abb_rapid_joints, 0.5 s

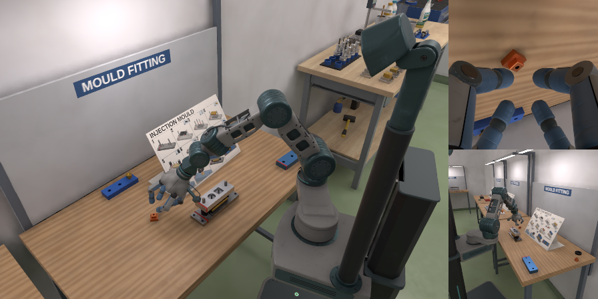R joints 72 -100 31 100 0 12 -4, 606 100 935, 53 28 -80, 68 44 59, 37, tips 0 -28 158, 28 0 158, 0 28 157, -28 0 157. Torso joints 588. Base. Camera 42 817 1819, 32 -74 -59, -92 -39 -1
MoveAbsJ [72.4,-99.9,30.7,100.5,-0.1,12.5,-4.3], vmax, fine, tool0;
g_MoveTo 37.0;
Set_thumb [0.0,-28.1,157.6];
Set_index [28.3,0.0,157.7];
Set_middle [0.0,27.9,157.3];
Set_ring [-28.1,0.0,157.4];
Set_torso [588.3];
Set_base [0.0,0.0,0.0];

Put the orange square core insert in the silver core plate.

MoveAbsJ [64.1,-91.8,33.9,92.2,0.0,27.0,-4.2], vmax, fine, tool0;
g_MoveTo 36.8;
Set_thumb [0.0,-28.0,157.6];
Set_index [28.0,0.0,157.4];
Set_middle [0.0,28.3,157.4];
Set_ring [-28.5,0.0,157.3];
